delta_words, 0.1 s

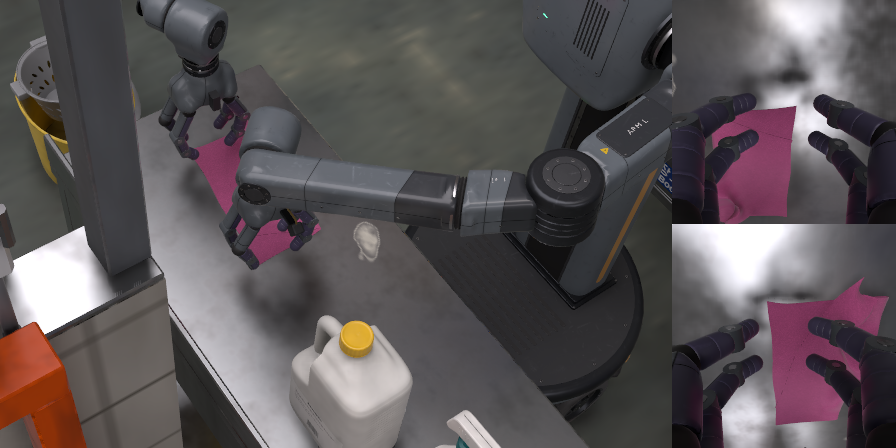R -120 1546 1245, 3 100 -3, 87 -1 49, 49, tips 22 -34 176, 22 34 176, -22 34 176, -22 -34 176. L -3 1541 1024, 1 100 -1, -87 0 -49, 58, tips 22 39 176, 22 -38 176, -22 -38 176, -22 38 176. Camera 2453, 6 82 57, 100 -7 0

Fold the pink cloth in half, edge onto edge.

R left 2 down 1 near 2 tipaway 2 tipleft 1 open 1t500500500i500501500m500500500r500501500 L left 2 down 2 near 1 cw 1 close 6t500498500i500504500m500504500r500496500
